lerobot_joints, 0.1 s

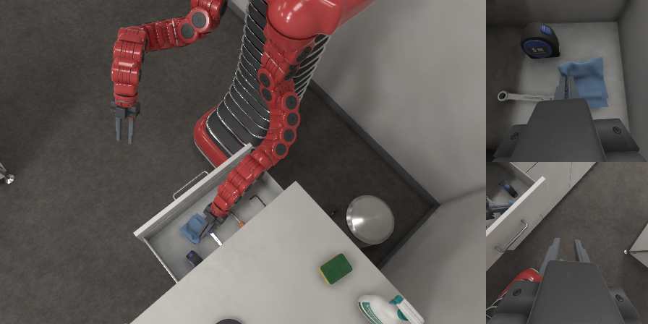R joints -23 13 30 28 71 -35 12, 639 0 277, 46 32 -83, 57 -82 0, 29. L joints -3 2 27 21 49 -17 6, 621 380 17, 65 11 -75, 14 -99 -3, 4. Torso joints 638. Camera 739 561 1395, -29 -21 -93, -75 66 9
{"right_j1.pos": -22.6, "right_j2.pos": 13.3, "right_j3.pos": 29.7, "right_j4.pos": 28.3, "right_j5.pos": 70.6, "right_j6.pos": -35.0, "right_j7.pos": 12.5, "right_grip.pos": 36, "left_j1.pos": -3.1, "left_j2.pos": 1.7, "left_j3.pos": 27.4, "left_j4.pos": 20.6, "left_j5.pos": 49.0, "left_j6.pos": -16.5, "left_j7.pos": 6.2, "left_grip.pos": 5, "t1.pos": 637.7}

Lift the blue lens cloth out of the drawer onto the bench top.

{"right_j1.pos": -22.6, "right_j2.pos": 13.4, "right_j3.pos": 29.7, "right_j4.pos": 28.3, "right_j5.pos": 70.6, "right_j6.pos": -35.0, "right_j7.pos": 12.4, "right_grip.pos": 36, "left_j1.pos": -3.3, "left_j2.pos": 1.8, "left_j3.pos": 27.3, "left_j4.pos": 20.5, "left_j5.pos": 48.8, "left_j6.pos": -16.5, "left_j7.pos": 6.2, "left_grip.pos": 8, "t1.pos": 637.5}
